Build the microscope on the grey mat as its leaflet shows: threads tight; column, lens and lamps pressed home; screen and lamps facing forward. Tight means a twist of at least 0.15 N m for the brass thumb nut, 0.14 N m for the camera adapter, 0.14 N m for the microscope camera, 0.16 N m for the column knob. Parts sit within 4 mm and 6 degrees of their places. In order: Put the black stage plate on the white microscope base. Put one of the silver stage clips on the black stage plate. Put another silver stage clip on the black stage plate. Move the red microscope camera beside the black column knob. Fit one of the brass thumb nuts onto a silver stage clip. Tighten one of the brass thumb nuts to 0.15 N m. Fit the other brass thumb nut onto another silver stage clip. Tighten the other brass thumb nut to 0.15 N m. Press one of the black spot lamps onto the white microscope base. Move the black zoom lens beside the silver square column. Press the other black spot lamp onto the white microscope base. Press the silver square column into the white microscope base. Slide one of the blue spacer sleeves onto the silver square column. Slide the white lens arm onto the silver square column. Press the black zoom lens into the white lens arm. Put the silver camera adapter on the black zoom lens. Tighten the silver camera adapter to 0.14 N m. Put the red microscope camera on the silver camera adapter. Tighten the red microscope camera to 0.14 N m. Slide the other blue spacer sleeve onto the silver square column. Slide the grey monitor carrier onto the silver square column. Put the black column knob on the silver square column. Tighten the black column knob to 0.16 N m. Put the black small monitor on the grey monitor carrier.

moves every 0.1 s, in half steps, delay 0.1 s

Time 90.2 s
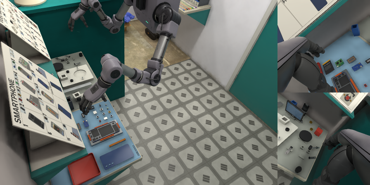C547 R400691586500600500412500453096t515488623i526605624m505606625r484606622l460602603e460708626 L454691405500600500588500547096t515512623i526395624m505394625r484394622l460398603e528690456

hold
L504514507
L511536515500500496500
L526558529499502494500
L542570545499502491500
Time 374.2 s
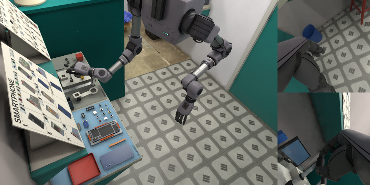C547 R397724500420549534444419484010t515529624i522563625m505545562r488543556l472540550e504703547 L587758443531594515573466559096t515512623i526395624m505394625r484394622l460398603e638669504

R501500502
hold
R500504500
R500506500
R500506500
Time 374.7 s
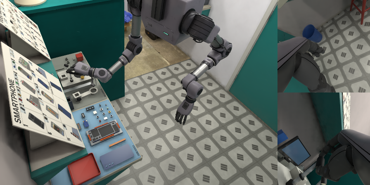C547 R398725501420549534444419484010t515529624i522563625m505545562r488543556l472540550e504703547 L587758443531594515573466559096t515512623i526395624m505394625r484394622l460398603e638669504

R500508500
R499508498502500499500
R499508498503500498500
R499510498
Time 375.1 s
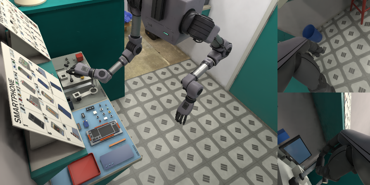C547 R397727501420548535444419482010t515529624i522563625m505545562r488543556l472540550e503703547 L587758443531594515573466559096t515512623i526395624m505394625r484394622l460398603e638669504

R499510498503500498500
R497508499
R499510498501500497500
R499510498
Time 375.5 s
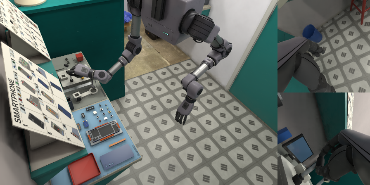C547 R397729500420549536443420481010t515529624i522563625m505545562r488543556l472540550e502703546 L587758443531594515573466559096t515512623i526395624m505394625r484394622l460398603e638669504

R500510500
hold
R500498500
hold
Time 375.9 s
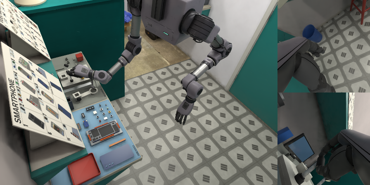C547 R397729500421549536442420481010t515530624i522564625m505545562r488543556l472540550e502703546 L587758443531594515573466559096t515512623i526395624m505394625r484394622l460398603e638669504

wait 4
Rt503515495i499484494
R502498499t500501500i500498500
Rt500499500i500501500
hold
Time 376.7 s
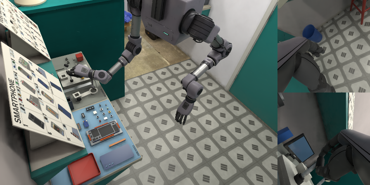C547 R397729500421549536442421481013t515527625i522566626m505545562r488543556l472540550e503703546 L587758443531594515573466559096t515512623i526395624m505394625r484394622l460398603e638669504

Rt500500499i500501500
Ri500501500
R502498499t500497500i500504500
R505498497t501491500i501508500m500499505r500498504l500498504
R513492495i501506500m500498507r500499505l500499504
R522488490t500495500i500503500m500499508r500499505l500499504
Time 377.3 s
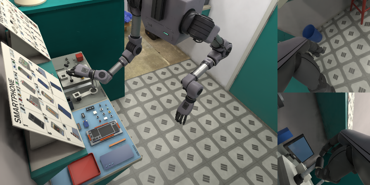C547 R399728499421549536442421481023t515520624i523573626m505544566r488541559l473539553e504703546 L587758443531594515573466559096t515512623i526395624m505394625r484394622l460398603e638669504

R528484489m500500507r500499505l500499505
R528482489t500501500m500500505r500499505
R518488492t500501500r500499504l500499504
hold
